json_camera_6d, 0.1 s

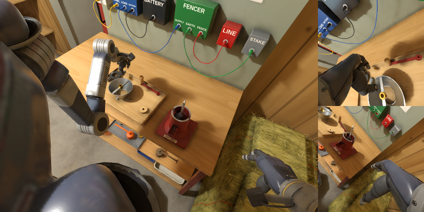R 259 203 447, -5 59 81, 21 -79 58, 96, tips 15 -12 123, 21 106 124, 4 106 125, -13 107 122, -28 104 102. L -178 -191 855, -3 60 80, -28 76 -58, 16, tips 17 -25 106, 17 -69 108, 6 -43 74, -10 -40 66, -21 -39 60. Base. Camera 732, 5 -59 -81
{"right": {"position": [0.259, 0.203, 0.447], "rotation": [-0.977, -0.197, 0.084, 0.208, -0.786, 0.583], "gripper": 0.096, "thumb": [0.015, -0.012, 0.123], "index": [0.021, 0.106, 0.124], "middle": [0.004, 0.106, 0.125], "ring": [-0.013, 0.107, 0.122], "little": [-0.028, 0.104, 0.102]}, "left": {"position": [-0.178, -0.191, 0.855], "rotation": [0.960, 0.239, -0.145, -0.279, 0.762, -0.584], "gripper": 0.016, "thumb": [0.017, -0.025, 0.106], "index": [0.017, -0.069, 0.108], "middle": [0.006, -0.043, 0.074], "ring": [-0.010, -0.040, 0.066], "little": [-0.021, -0.039, 0.060]}, "base": [0.000, 0.000, 0.000]}

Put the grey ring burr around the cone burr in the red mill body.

{"right": {"position": [0.259, 0.203, 0.447], "rotation": [-0.977, -0.197, 0.084, 0.208, -0.786, 0.583], "gripper": 0.096, "thumb": [0.015, -0.012, 0.123], "index": [0.021, 0.106, 0.124], "middle": [0.004, 0.106, 0.125], "ring": [-0.013, 0.107, 0.122], "little": [-0.028, 0.104, 0.102]}, "left": {"position": [-0.214, -0.211, 0.886], "rotation": [0.971, 0.211, -0.113, -0.237, 0.774, -0.587], "gripper": 0.016, "thumb": [0.017, -0.024, 0.106], "index": [0.017, -0.069, 0.107], "middle": [0.006, -0.043, 0.074], "ring": [-0.010, -0.040, 0.065], "little": [-0.021, -0.039, 0.060]}, "base": [0.000, 0.000, 0.000]}
